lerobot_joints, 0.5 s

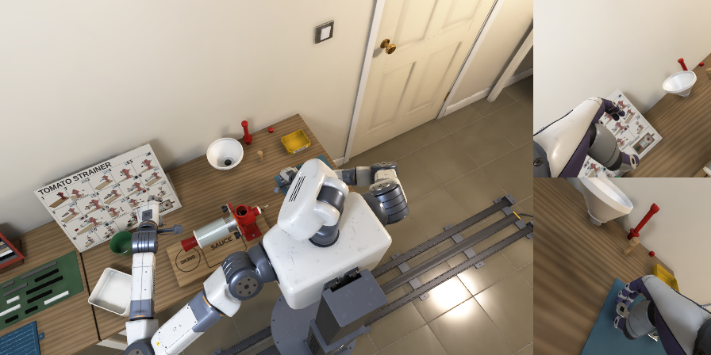R joints 34 33 -73 94 7 -61 73, 518 -125 820, 0 0 -100, 100 -1 0, 17, tips 16 32 123, 24 64 125, 5 65 125, -10 40 59, -21 40 54. L joints -37 67 35 125 61 -38 14, 479 402 1122, 37 -8 -93, -91 19 -37, 73, tips 15 -3 125, 24 -91 126, 6 -91 125, -10 -40 66, -22 -39 59. Torso joints 840. Base. Camera -215 212 2270, 48 -16 -86, -43 -90 -7
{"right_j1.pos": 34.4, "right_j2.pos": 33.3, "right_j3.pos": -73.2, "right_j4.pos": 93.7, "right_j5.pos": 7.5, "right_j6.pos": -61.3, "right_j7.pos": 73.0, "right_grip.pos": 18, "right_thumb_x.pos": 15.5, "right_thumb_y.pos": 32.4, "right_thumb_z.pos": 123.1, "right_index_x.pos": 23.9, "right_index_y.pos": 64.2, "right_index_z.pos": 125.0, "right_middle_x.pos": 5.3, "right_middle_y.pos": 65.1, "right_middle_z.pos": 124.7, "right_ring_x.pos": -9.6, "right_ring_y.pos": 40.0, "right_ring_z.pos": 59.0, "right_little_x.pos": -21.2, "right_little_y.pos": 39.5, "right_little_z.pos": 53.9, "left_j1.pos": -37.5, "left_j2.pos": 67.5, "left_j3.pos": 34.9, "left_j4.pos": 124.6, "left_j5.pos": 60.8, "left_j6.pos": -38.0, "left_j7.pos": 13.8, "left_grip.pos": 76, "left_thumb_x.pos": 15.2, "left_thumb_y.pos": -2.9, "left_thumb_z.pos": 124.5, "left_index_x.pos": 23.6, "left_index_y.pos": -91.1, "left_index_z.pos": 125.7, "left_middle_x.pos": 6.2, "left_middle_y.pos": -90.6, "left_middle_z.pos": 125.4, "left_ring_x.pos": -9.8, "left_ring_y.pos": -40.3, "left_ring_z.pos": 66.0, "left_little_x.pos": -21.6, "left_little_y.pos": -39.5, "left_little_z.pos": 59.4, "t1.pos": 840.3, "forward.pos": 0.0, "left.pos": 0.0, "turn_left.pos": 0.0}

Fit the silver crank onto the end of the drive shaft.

{"right_j1.pos": 31.7, "right_j2.pos": 42.0, "right_j3.pos": -66.1, "right_j4.pos": 106.6, "right_j5.pos": 18.2, "right_j6.pos": -63.5, "right_j7.pos": 82.2, "right_grip.pos": 3, "right_thumb_x.pos": 16.4, "right_thumb_y.pos": 49.4, "right_thumb_z.pos": 117.1, "right_index_x.pos": 21.9, "right_index_y.pos": 55.2, "right_index_z.pos": 122.0, "right_middle_x.pos": 6.3, "right_middle_y.pos": 56.1, "right_middle_z.pos": 120.9, "right_ring_x.pos": -10.6, "right_ring_y.pos": 41.8, "right_ring_z.pos": 56.3, "right_little_x.pos": -21.5, "right_little_y.pos": 41.3, "right_little_z.pos": 50.6, "left_j1.pos": -37.5, "left_j2.pos": 67.4, "left_j3.pos": 35.1, "left_j4.pos": 124.8, "left_j5.pos": 60.7, "left_j6.pos": -38.2, "left_j7.pos": 13.8, "left_grip.pos": 76, "left_thumb_x.pos": 15.2, "left_thumb_y.pos": -2.9, "left_thumb_z.pos": 124.5, "left_index_x.pos": 23.6, "left_index_y.pos": -91.1, "left_index_z.pos": 125.7, "left_middle_x.pos": 6.1, "left_middle_y.pos": -91.0, "left_middle_z.pos": 125.7, "left_ring_x.pos": -9.9, "left_ring_y.pos": -40.2, "left_ring_z.pos": 65.3, "left_little_x.pos": -20.8, "left_little_y.pos": -39.6, "left_little_z.pos": 59.6, "t1.pos": 839.9, "forward.pos": 0.0, "left.pos": 0.1, "turn_left.pos": 0.0}
